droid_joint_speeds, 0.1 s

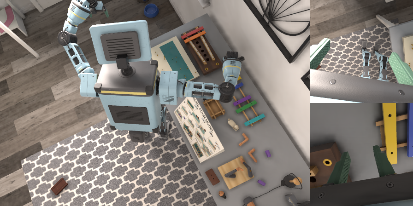R joints 96 100 -95 97 -90 71 56, 306 -631 96, 0 0 -100, -86 -51 0, 43. L joints 127 39 -78 75 97 -115 39, 544 286 408, 0 0 -100, 0 -100 0, 110. Torso joints 459. Base. Camera -532 -401 1926, 29 15 -95, 9 -99 -12

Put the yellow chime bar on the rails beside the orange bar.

[-0.13, 0.28, -0.09, -0.21, 0.17, -0.26, -0.45, 0.61, 0.08, 0.00, 0.03, 0.00, 0.01, -0.05, 0.01, 0.00, -0.019, 0.000, 0.000, 0.00]
